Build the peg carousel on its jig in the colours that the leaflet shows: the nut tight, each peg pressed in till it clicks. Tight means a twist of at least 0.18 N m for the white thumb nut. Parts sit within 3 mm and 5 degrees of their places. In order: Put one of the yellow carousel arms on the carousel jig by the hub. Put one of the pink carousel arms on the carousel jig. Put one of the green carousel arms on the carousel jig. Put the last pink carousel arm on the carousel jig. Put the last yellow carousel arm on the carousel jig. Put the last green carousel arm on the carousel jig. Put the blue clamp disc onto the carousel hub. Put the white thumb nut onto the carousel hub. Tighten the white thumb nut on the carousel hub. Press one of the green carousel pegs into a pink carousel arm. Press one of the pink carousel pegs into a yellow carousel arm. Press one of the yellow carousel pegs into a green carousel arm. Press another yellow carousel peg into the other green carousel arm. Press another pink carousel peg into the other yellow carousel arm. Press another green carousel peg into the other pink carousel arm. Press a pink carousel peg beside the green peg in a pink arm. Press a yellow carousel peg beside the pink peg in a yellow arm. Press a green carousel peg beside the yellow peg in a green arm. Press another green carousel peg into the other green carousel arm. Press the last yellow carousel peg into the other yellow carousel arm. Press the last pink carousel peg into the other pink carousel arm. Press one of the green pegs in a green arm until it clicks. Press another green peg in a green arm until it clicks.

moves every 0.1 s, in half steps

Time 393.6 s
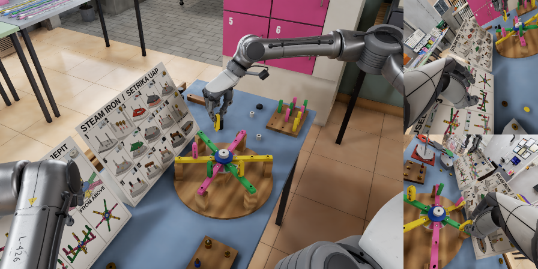C541 R507652449495600498411495454000t517540634i518562635m507548568r489547560e615594443 L427638351500600500507500400032t515473634i525425635m507425635r489456571e464591245

R469518478500500503500t503526489e463510491
R486524489t503526489
R495522496t503526489
R501516498t503526489
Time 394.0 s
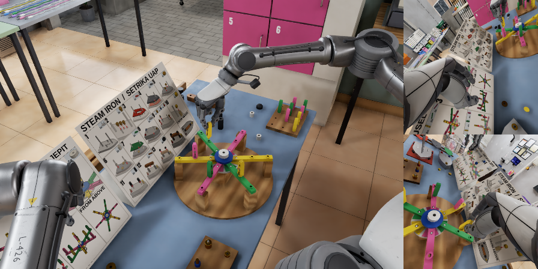C541 R502657446494600498411494454000t517540634i518562635m507548568r489547560e610596442 L428638351500600500507500400032t515473634i525425635m507425635r489456571e464591245

R504508498t503526489
Rt503526489
Rt503526489
Rt503526489
Rt503526489
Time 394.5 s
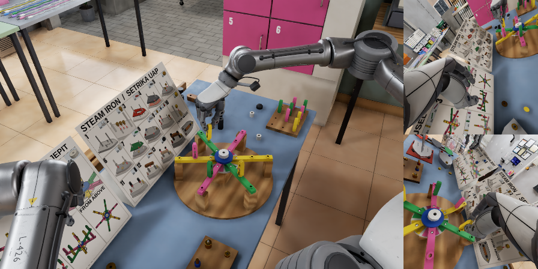C541 R502658446494600498411494454000t517540634i518562635m507548568r489547560e610597442 L428638351500600500507500400032t515473634i525425635m507425635r489456571e464591245

R500498500501498498500t503526489
R500498500501494496500t503526489
R501500498501494496500t503526489
R502500501503494497500t503526489
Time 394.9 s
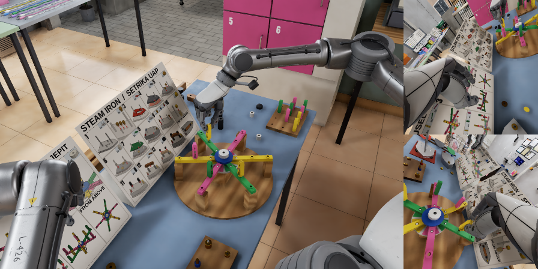C541 R501658446496600498412496452000t517540634i518562635m507548568r489547560e608598441 L427638351500600500507500400032t515473634i525425635m507425635r489456571e464591245

R503500500503496497500t503526489
Rt503526489
Rt503526489
Rt503526489
Rt503526489
Rt503526489
Rt503526489
Rt503526489
R503500497t503526489
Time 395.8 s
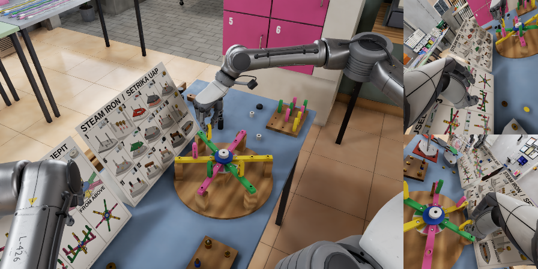C541 R501658446498600499413498450000t517540634i518562635m507548568r489547560e607598441 L427638351500600500507500400032t515473634i525425635m507425635r489456571e464591245

R501502498t503526489
R503504500t503526489
R503504500t503526489
R504504498t503526489
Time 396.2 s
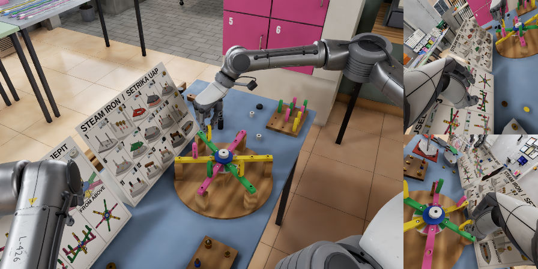C541 R501659446498600499413498450000t517540634i518562635m507548568r489547560e607598441 L428638351500600500507500400032t515473634i525425635m507425635r489456571e464591245

R504504498t503526489
Rt503526489
Rt503526489
Rt503526489
Rt503526489
Rt503526489
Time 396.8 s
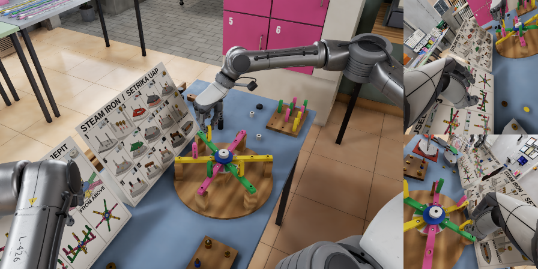C541 R501660446498600499413498450000t517540634i518562635m507548568r489547560e607598441 L428638351500600500507500400032t515473634i525425635m507425635r489456571e464591245

R501504498t503526489
R501506498t503526489
R503508500t503526489
R504512501t503526489
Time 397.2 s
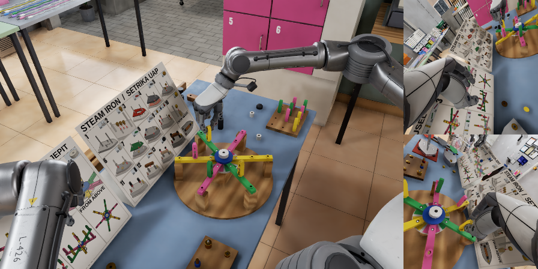C541 R501660446498600499413498450000t517540634i518562635m507548568r489547560e607599441 L428638351500600500507500400032t515473634i525425635m507425635r489456571e463591245

R503514500t503526489
R503514500t503526489
R504514498t503526489
R504512498t503526489
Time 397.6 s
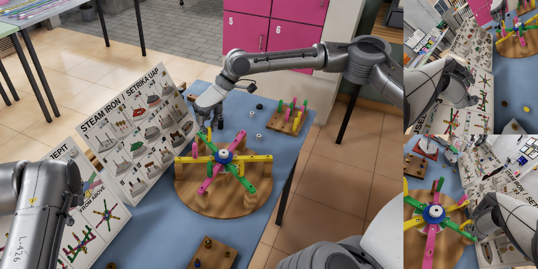C541 R501661446498600499413498450000t517540634i518562635m507548568r489547560e607600441 L428638351500600500507500400032t515473634i525425635m507425635r489456571e463591245

Rt503526489
R503508500t503526489
R503504500t503526489
R503500500t503526489
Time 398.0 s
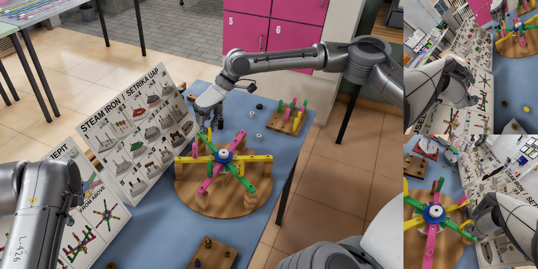C541 R501661446498600499413498450000t517540634i518562635m507548568r489547560e607600441 L428638351500600500507500400032t515473634i525425635m507425635r489456571e463591245

R503496500t503526489
R503494500t503526489
Rt503526489
Rt503526489
Rt503526489
Rt503526489
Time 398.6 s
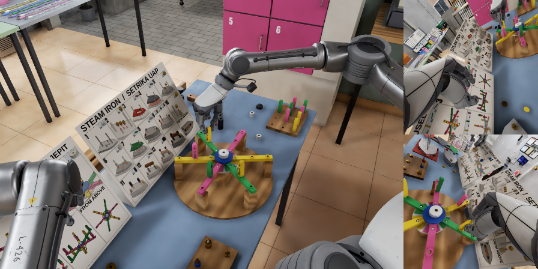C541 R501661446498600499413498450000t517540634i518562635m507548568r489547560e607600441 L427638351500600500507500400032t515473634i525425635m507425635r489456571e464591245

Rt501514495i502486495
Rt500499500i500499500
R503498500i500501500
hold
R504498498t500500499i500501500
R504494498
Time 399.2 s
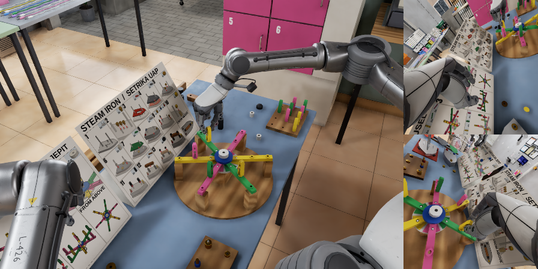C541 R501661446498600499413498450002t516538634i517564636m507548568r489547560e607600441 L427638351500600500507500400032t515473634i525425635m507425635r489456571e464591245

R504490498t499495500i499504500m500500501e493494497
R503486497t499494500i499506499m500500502r500498505e491492495
R501480498m500499508e493492497
R503472500t500498500i500502500m499499505r500499506e493492497
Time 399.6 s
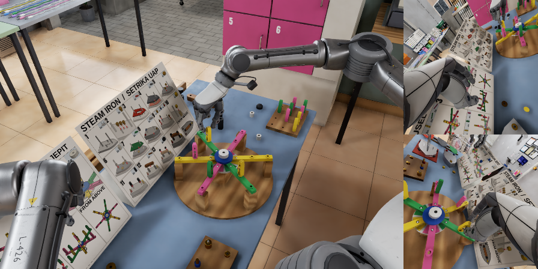C541 R501658446498600499413498450010t516533634i517570635m507548571r489545564e607597441 L427638351500600500507500400032t515473634i525425635m507425635r489456571e464591245

R509464502m499499508r500499506e498488496
R516454505m499500506r500499505e504484498
R529456515500502500500r500498504e517480504
R549474529500506500500r500499502e537486512
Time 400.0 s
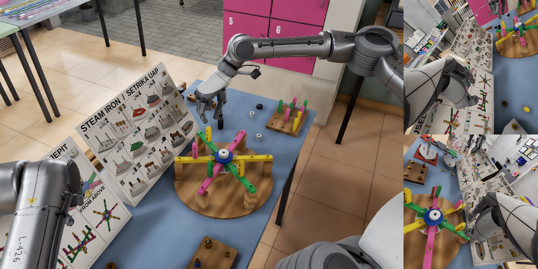C541 R504650448498600499413498451010t516532634i517570635m506547579r489544570e610593441 L427638351500600500507500400032t515473634i525425635m507425635r489456571e464591245

R564488539500514500500m500500501e556490517
R575496547500522500500e570486515
R578500550500528500500e572482512
R576502549498530499500e571482508
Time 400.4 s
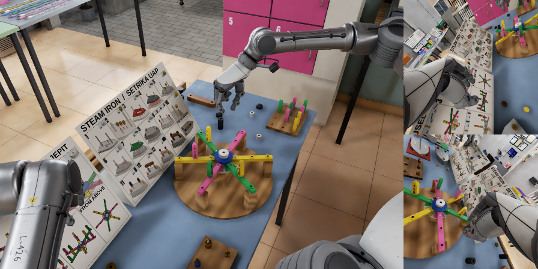C541 R519649458498600500406498465010t516532634i517570635m507547580r489543571e626589444 L428638351500600500507500400032t515473634i525425635m507425635r489456571e464591245

R573502546498532499500
R570502544501534498500
R568500540501532498500
R568498537500532500500e554474490
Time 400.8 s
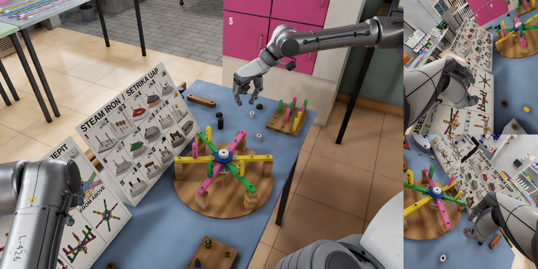C541 R534649468499600500401499489010t516532634i517570635m507547580r489543571e641584445 L428638351500600500507500400032t515473634i525425635m507425635r489456571e464590245

R569500535500534500500e550470486
R566500536501534498500e546474488
R565500540501532498500e542480490
R567504544498532499500e537482489
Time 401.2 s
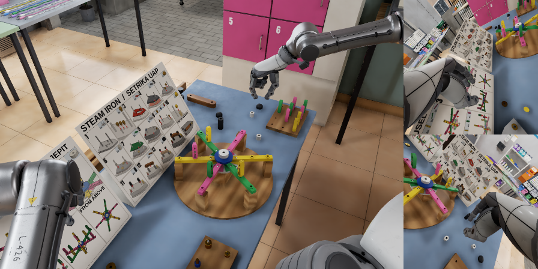C541 R549650477499600500401499515010t516532634i517570635m507547580r489543571e653578442 L428638351500600500507500400032t515473634i525425635m507425635r489456571e464591245

R573504546498532499500
R578502547501532498500
R578504547501530498500
R576506546501526498500e536496490
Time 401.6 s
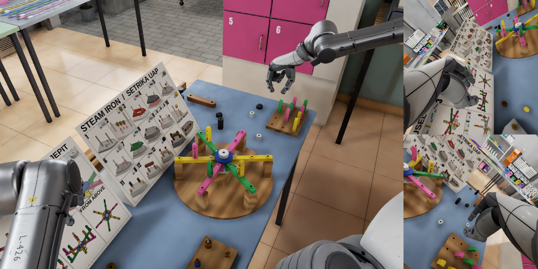C541 R565651487500600500408500538010t516532634i517570635m507547580r489543571e663575439 L428638351500600500507500400032t515473634i525425635m507425635r489456571e463591245

R573520543501520498500e531506494
R564542539500512500500e524522502
R547562528e514530508
R526568513
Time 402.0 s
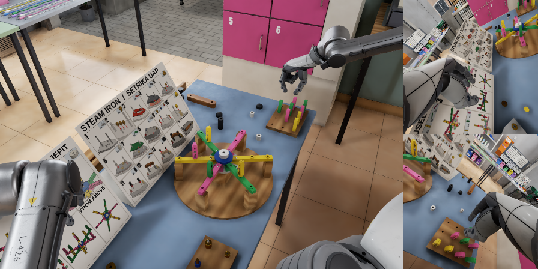C541 R577658495500600500412500547010t516532634i517570635m507547580r489543571e669579438 L428638351500600500507500400032t515473634i525425635m507425635r489456571e463590245

R512566502
R504554498
R503544497
R501538498
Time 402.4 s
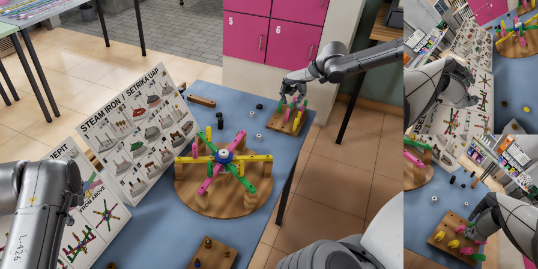C541 R579671496500600500412500547010t516532634i517570635m507547580r489543571e668584441 L428638351500600500507500400032t515473634i525425635m507425635r489456571e464590245

R501534498e485514509
R502526501
R502518501
R501516498
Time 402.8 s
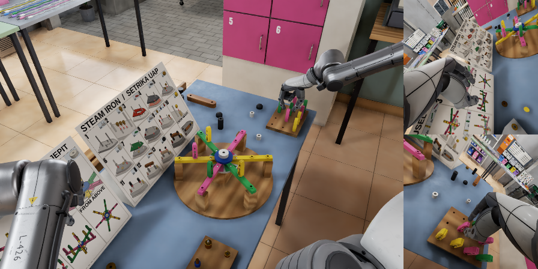C541 R579679497500600500412500547010t516532634i517570635m507547580r489543571e666587442 L428638351500600500507500400032t515473634i525425635m507425635r489456571e464590245

R503512497
R501508498
R501504498
hold
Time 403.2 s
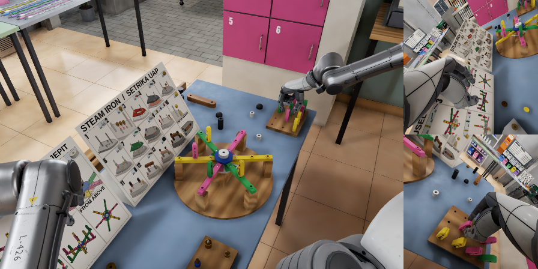C541 R579681497500600500412500547010t516532634i517570635m507547580r489543571e666588443 L428638351500600500507500400032t515473634i525425635m507425635r489456571e464590245

hold
Rt500502500i499497500
Rt501503500i500496500
Rt500503501i500495500
Rt500503501i500495500
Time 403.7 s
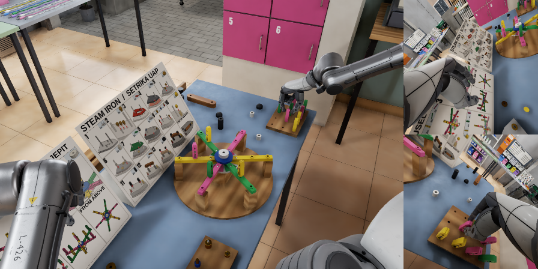C541 R579681497500600500412500547006t516535634i517566635m507547580r489543571e666588443 L428638351500600500507500400032t515473634i525425635m507425635r489456571e464590245

Rt500503500i500495500
Rt501505500i501495500
Rt501505500i501495500
Rt500506498i501494498
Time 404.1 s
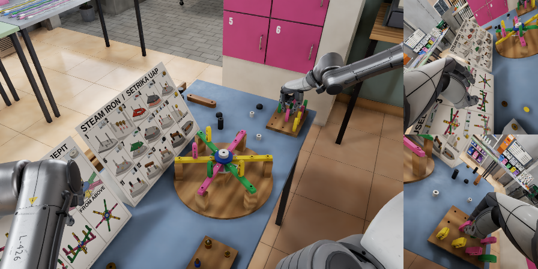C541 R579681497500600500412500547001t516537635i517562636m507547580r489543571e666588443 L428638351500600500507500400032t515473634i525425635m507425635r489456571e464590245

Rt502516494i503484493m500500497r500501497
Rt503526489i505474488r500500497
Rt503528488i505474487m500500496r500500497
Rt503528488i505474487m500500497r500500497
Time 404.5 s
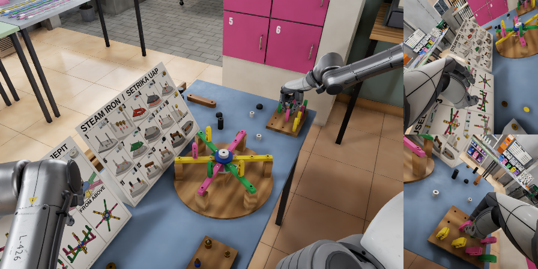C541 R579681497500600500412500547000t517539634i517561635m507547577r489544568e666588443 L428638351500600500507500400032t515473634i525425635m507425635r489456571e463590245

Rt503527488m500500497r500500497
Rt503527488m500500497r500500497
Rt503527489m500500497r500501497
Rt503527489m500500497r500501497
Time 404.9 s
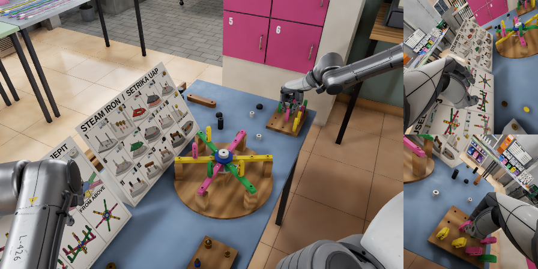C541 R579681497500600500412500547000t517539634i517561635m507547573r489544565e666588443 L428638351500600500507500400032t515473634i525425635m507425635r489456571e464590245

R503494497t503527489m500500497r500501497
R503490497t503527489m500500497r500501497
R504486498t503527489m500500497
R503484500t503527489m500501497r500501499
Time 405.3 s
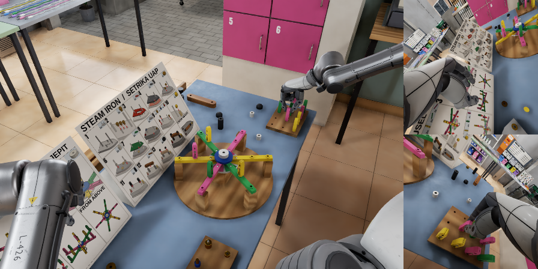C541 R579679497500600500412500547000t517539634i517560635m507548570r489545561e667587442 L428638351500600500507500400032t515473634i525425635m507425635r489456571e464590245

R501480498t503527489r500501499
R500470497t503527489
R501458498t503527489
R501444498t503527489e500474490
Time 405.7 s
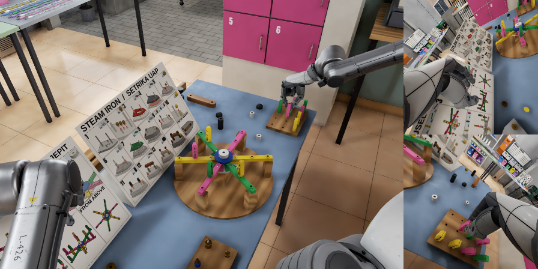C541 R579674497500600500412500547000t517539634i517560635m507549568r489546560e668585441 L428638351500600500507500400032t515473634i525425635m507425635r489456571e464590245

R500432497t503527489e500468487
R493424489500506500500t503527489
R486420476500516500500t503527489
R477434461501524498500t503527489
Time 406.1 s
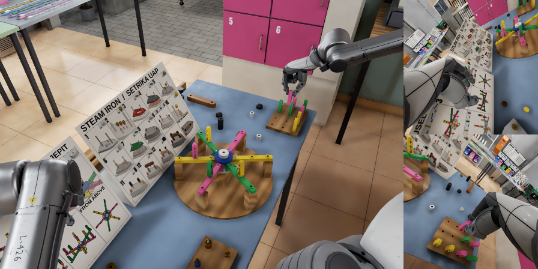C541 R577657494500600500415500552000t517539634i517560635m507549568r489546560e669576437 L428638351500600500507500400032t515473634i525425635m507425635r489456571e463591245

R467458445501528498500t503527489
R463480437500532500500t503527489
R465492438500534503500t503527489
R467496440500532503500t503527489
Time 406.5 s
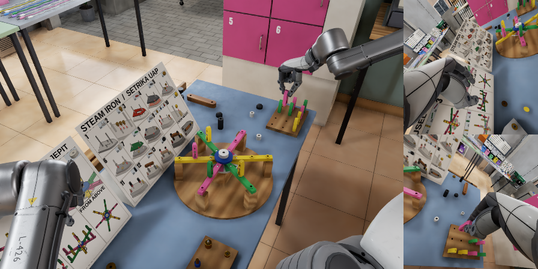C541 R569651482500600501430499571000t517539634i517560635m507549568r489546560e667571435 L427638351500600500507500400032t515473634i525425635m507425635r489456571e463591245

R469498439502532501500t503527489
R471498441502532501500t503527489e458490507
R470496445500532500500t503527489e449484505
R470496445500534500500t503527489e441484503
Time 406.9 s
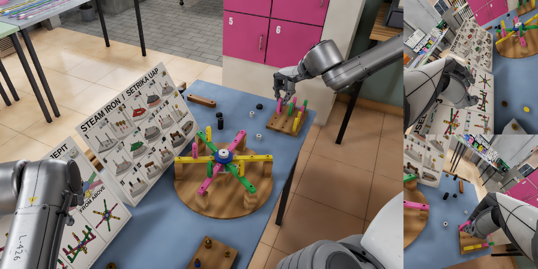C541 R562650469500600503449498586000t517539634i517560635m507549568r489546560e659569437 L428638351500600500507500400032t515473634i525425635m507425635r489456571e463590245

R470500445500534500500t503527489e435484501
R469500446500532500500t503527489e429484499
R467498445500532500500t503527489e423482497
R465498441500532500500t503527489e415482491
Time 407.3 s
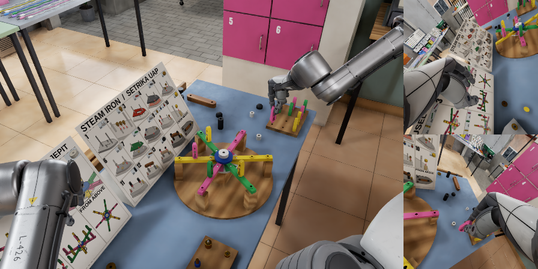C541 R554650457499600503473497596000t517539634i517560635m507549568r489546560e645565436 L428638351500600500507500400032t515473634i525425635m507425635r489456571e463591245

R465500436501532498500t503527489e409482486
R461500430501532498500t503527489e403482481
R457498426501530498500t503527489e398482474
R456500424501524498500t503527489e403486471
